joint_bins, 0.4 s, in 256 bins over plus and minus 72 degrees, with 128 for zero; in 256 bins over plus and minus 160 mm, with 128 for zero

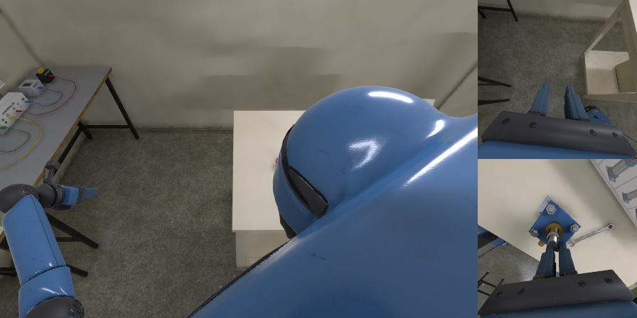R joints 98 42 56 0 -99 81, -4 -798 166, 0 1 -100, 2 -100 -1, 12. L joints -10 40 60 26 -77 132, 723 10 207, 31 -48 -82, -84 -54 0, 30. Torso joints 842. Base. Head -48 52. Camera 81 -55 876, 41 -46 -79, -74 -67 0

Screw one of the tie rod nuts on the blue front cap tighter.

127 130 124 128 130 46 0 128 128 128 128 128 128 82 128 128 128 128 128 128
